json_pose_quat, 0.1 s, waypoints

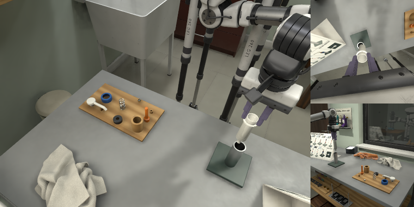R 634 302 256, 0 0 -100, 1 -100 0, 27. Base. Camera 1050 299 678, -54 -39 -75, -59 80 1
{"arm": {"position": [0.634, 0.302, 0.256], "rotation": [0.002, 1.000, 0.005, -0.002], "gripper": 0.027}, "base": [0.000, 0.000, 0.000]}

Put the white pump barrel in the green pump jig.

{"arm": {"position": [0.632, 0.311, 0.246], "rotation": [0.000, 1.000, 0.000, 0.000], "gripper": 0.020}}
